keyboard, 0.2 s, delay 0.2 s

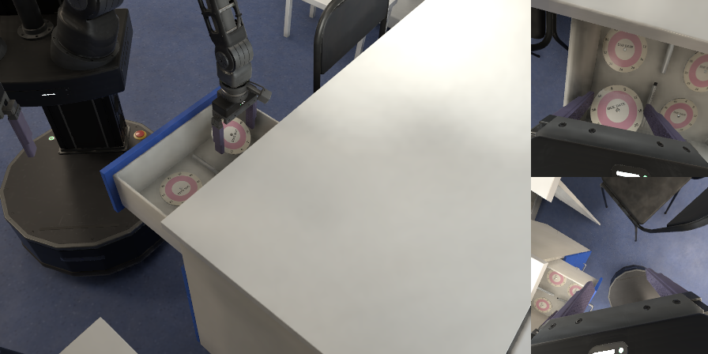R -465 655 577, 0 100 0, -100 0 -9, 110. L -49 903 862, -1 100 1, -64 0 -77, 107. Camera 1569, 3 78 63, 100 -3 0

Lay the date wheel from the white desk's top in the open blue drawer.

L> a2 f17 w1 x12
